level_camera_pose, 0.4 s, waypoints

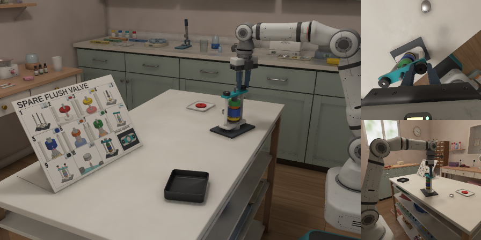R 266 408 1492, 1 100 0, 90 -1 43, 29. Base. Camera 597, 0 35 93, 100 0 0
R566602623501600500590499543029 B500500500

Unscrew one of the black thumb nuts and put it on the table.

R566602623501600500590499543023
